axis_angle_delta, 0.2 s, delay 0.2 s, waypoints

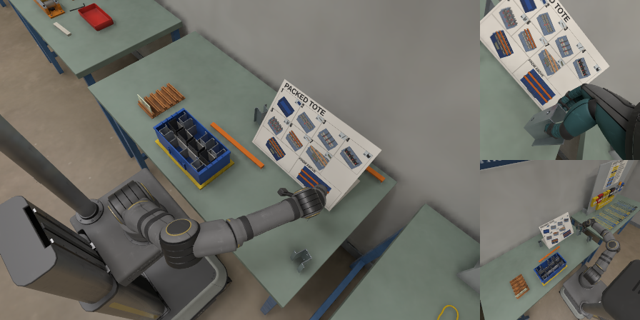R 489 -327 169, 1 0 -100, 100 7 1, 29, tips 13 17 105, 17 58 105, 3 59 106. Base. Camera 61 -450 1031, 36 39 -85, 74 -67 0

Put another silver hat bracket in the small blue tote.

position: -1.2 3.4 4.4; rotation: 0.01 0.00 1.00 6.5; gripper: 1.5; thumb: 0.2 2.0 -0.5; index: 0.0 -1.2 -0.4; middle: 0.0 -0.6 -0.3
base: 0.0 -0.1 0.0
